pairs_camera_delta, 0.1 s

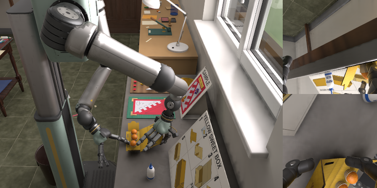R 70 248 1235, -31 89 35, -73 1 -68, 47, tips 0 -33 129, 23 99 133, 0 31 130, -23 103 129. L -120 291 1264, 68 74 3, 66 -62 42, 126, tips 0 76 145, 23 -103 129, 0 -74 147, -23 -103 129. Base. Camera 963, -1 -81 -58

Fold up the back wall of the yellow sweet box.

R: position x=-10 y=-4 z=-3 rotation rx=-1.5 ry=-0.6 rz=+0.9 grip=+1 thumb thumb_x=+0 thumb_y=+0 thumb_z=+0 index index_x=+0 index_y=+3 index_z=-3 middle middle_x=+0 middle_y=+0 middle_z=+0 ring ring_x=+0 ring_y=+0 ring_z=+0 | L: position x=+0 y=+4 z=+3 rotation rx=-1.1 ry=-0.8 rz=+1.5 grip=-9 thumb thumb_x=+0 thumb_y=-11 thumb_z=+5 index index_x=+0 index_y=-1 index_z=+0 middle middle_x=+0 middle_y=+0 middle_z=+0 ring ring_x=+0 ring_y=+0 ring_z=+0 | base forward=+0 left=+0 turn_left=+0.0
